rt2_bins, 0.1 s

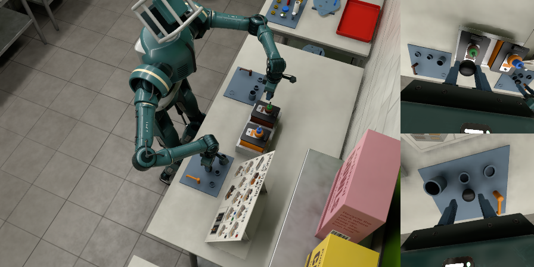R 362 -293 75, 0 0 -100, 1 -100 0, 50. L 511 86 244, -1 0 -100, 0 -100 0, 34. Base. Camera 664 -1018 1679, -22 46 -86, 91 41 -2

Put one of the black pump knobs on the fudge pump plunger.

0 128 128 124 128 128 128 140 130 124 127 128 128 128 253 128 128 128
